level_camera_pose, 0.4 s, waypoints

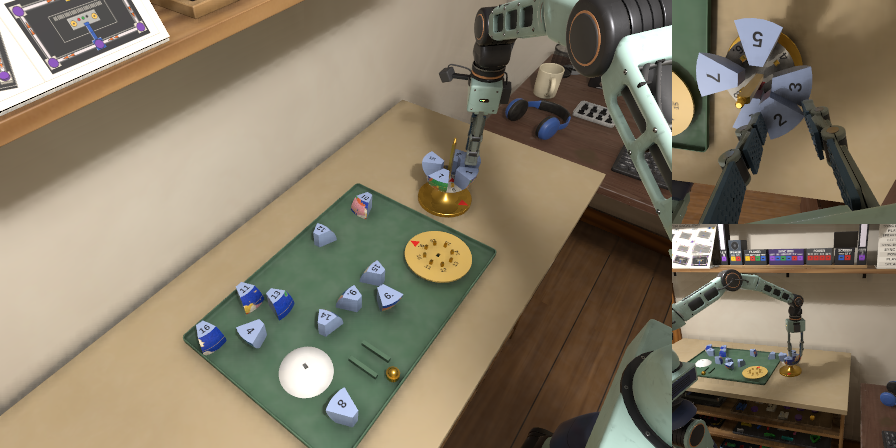R 290 651 863, 1 100 0, 23 0 97, 44. Base. Camera 791, -2 72 70, 100 3 0
R572663466501600500523500597044 B500500500

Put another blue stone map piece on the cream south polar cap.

R572663466501600500523500597034
